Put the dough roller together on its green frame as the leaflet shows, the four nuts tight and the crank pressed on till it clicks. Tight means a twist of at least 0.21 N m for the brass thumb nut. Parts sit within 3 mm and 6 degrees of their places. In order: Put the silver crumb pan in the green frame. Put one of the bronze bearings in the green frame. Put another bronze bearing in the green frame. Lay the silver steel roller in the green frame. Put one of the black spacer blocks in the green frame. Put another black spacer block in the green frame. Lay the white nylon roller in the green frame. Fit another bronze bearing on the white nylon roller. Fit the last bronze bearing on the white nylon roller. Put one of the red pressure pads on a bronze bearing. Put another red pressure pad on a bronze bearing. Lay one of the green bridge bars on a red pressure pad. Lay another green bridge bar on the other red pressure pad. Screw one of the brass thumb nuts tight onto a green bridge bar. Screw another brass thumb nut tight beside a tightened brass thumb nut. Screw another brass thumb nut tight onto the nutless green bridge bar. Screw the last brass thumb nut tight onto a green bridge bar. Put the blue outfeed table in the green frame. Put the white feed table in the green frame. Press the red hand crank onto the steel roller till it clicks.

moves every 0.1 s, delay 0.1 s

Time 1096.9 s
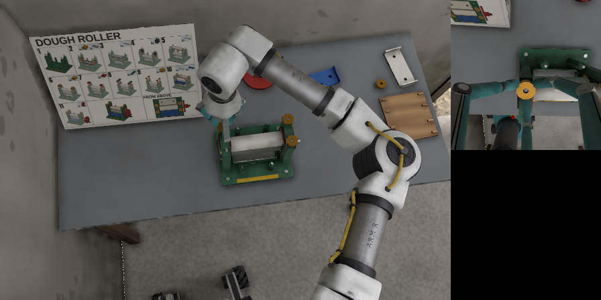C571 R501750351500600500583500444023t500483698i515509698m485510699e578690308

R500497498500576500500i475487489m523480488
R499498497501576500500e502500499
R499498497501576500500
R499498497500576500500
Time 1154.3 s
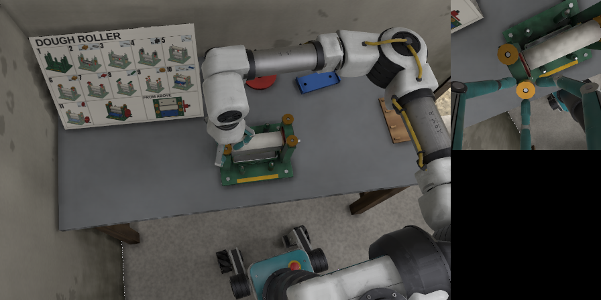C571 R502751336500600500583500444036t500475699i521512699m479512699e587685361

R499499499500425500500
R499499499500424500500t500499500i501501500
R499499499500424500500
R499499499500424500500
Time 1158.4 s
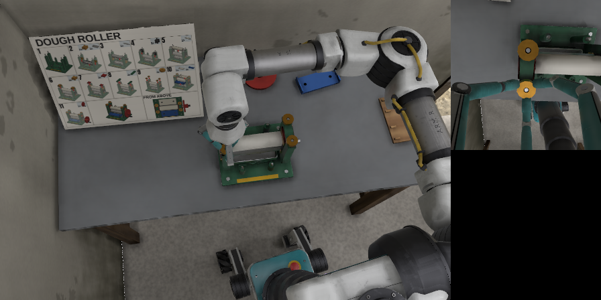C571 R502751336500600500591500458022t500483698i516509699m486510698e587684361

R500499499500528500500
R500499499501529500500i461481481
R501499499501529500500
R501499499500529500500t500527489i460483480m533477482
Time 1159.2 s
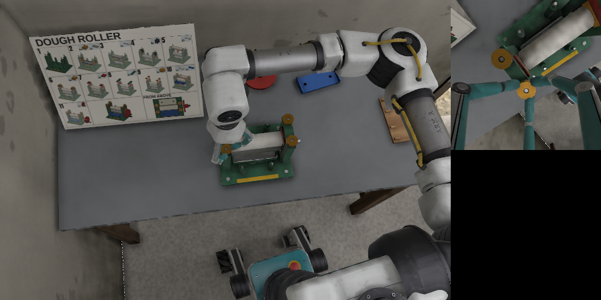C571 R502751336500600500548500412022t500484697i517504698m489514698e587685361

R499499497500510499500t500527490i457491481m530469482
R499499497500509500500i457493481m529468482
R499499497500510500500i457495481m528468482
R499499497500516500500t501526490i457496482m526467483
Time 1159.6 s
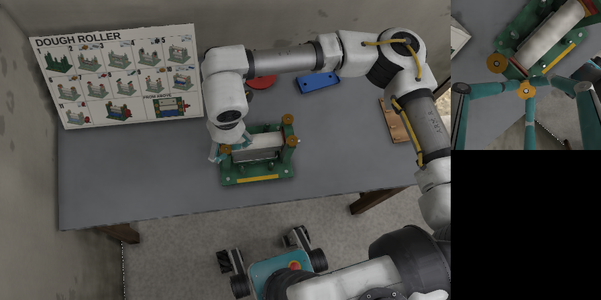C571 R503751336501600500537500407021t500484697i516503698m489515698e587685361

R499499497500521500500t501526490i457498482m525466483
R499499497500520500500
R498499497500516500500t501525491i457501483m524465483
R498498497500512500500t501525491i457502483m523463483
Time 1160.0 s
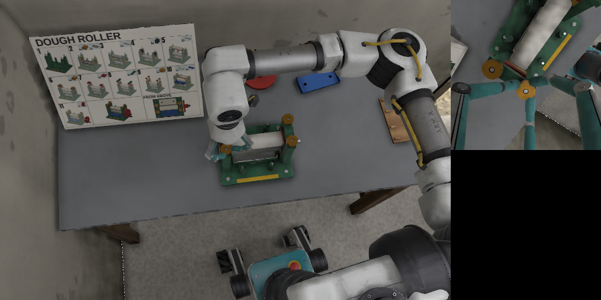C571 R503751336501600500516500401021t500484697i515502698m489515698e587686361

R498498497500510500500
R498498497500510500500t501525491i457504483m522462483
R499499498500498500500t501524491i457505483m521461483
Rt501524491m521460482
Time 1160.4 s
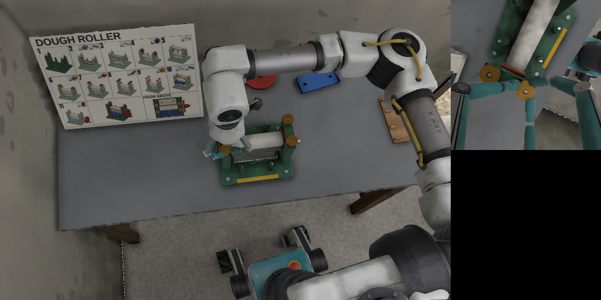C571 R503751336501600500505500400021t500483697i515502698m489515698e587686361

Rt501524491m521459482
hold
Rt501525491i459505484m522459482
Rt501516495i472500491m518475490
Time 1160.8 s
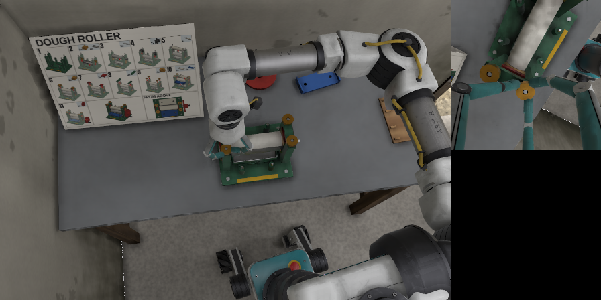C571 R503751336501600500511500401021t500483697i514503698m486513699e587686361

R498499499t500504499i493501499m504494499
Rt500499500i501500500m500501500
Rt500499500i501501500m499500500
Rt500498500m498500500
Rt500498500i500502500m497500500
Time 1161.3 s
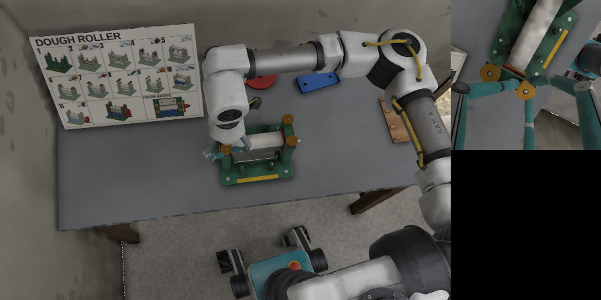C571 R503751336501600500510500401026t500481698i518502698m485515699e587686361

Rt500492500i507508500m492502500
Rt500486501i514515500m488503500
Rt500481501i518516500m484505500
Rt500481501i516513501m484507500
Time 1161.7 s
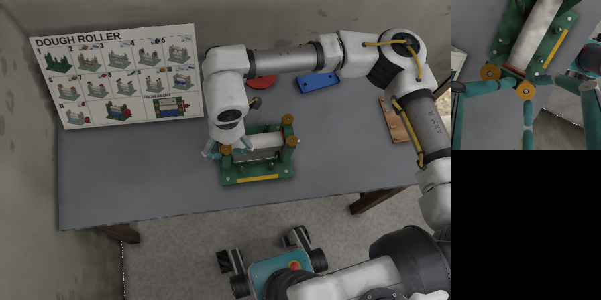C571 R503751336501600500510500401048t500470698i527513698m475517699e587686361

Rt500481501i514509501m484508500
Rt500476501i514508501m484509501
Rt500467500i515508500m484508500
Rt500458498i515509500m484508500
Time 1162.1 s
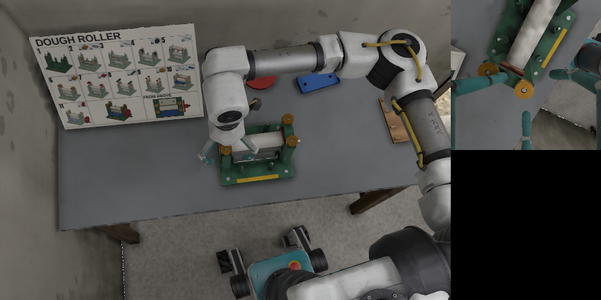C571 R503751335501600499511499401086t500459699i546526700m454527700e587686361

Rt500448496i515509500m484508500
Rt500445494i515509500m484509500
Rt500443493i515509500m485509500
Rt500441491i515509500m485509500
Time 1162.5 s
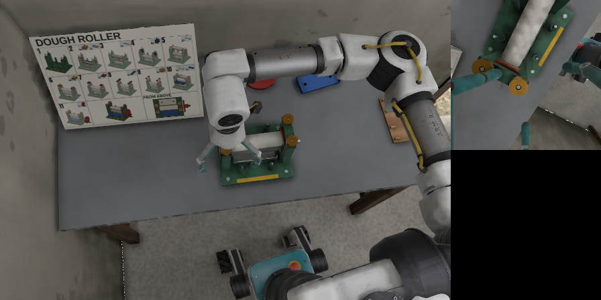C571 R503750332501600499511499401123t500448702i566538700m434538700e587686360

Rt500444491
Rt500445490
hold
Rt500443488
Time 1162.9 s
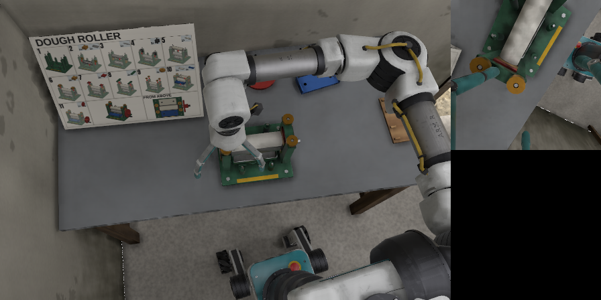C571 R503750331501600499511499401145t500445704i578545700m421545700e587686360

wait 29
R497502516
R498498516
R497485516
R499470519t500443488
